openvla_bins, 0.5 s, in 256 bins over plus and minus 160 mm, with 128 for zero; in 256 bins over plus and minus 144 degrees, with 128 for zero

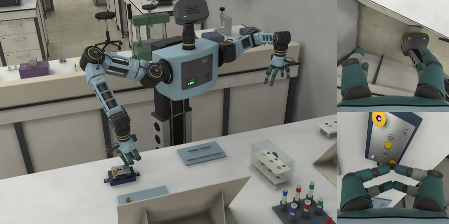R -164 218 1567, 14 83 55, -62 -36 70, 6, tips 19 -12 109, 19 10 109, -19 6 107, -19 -6 107. L 566 -170 1884, 4 88 48, -81 31 -50, 112, tips 19 66 131, 19 -66 131, -19 -66 131, -19 66 131. Base. Camera 988, -4 -88 -48

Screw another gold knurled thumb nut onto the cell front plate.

127 136 114 130 173 152 0 128 128 128 128 128 128 128 128 128 128 128 128 128 128 128 128 128 128 255 128 128 128 128 128 128 128 128 128 128 128 128 128 128 128
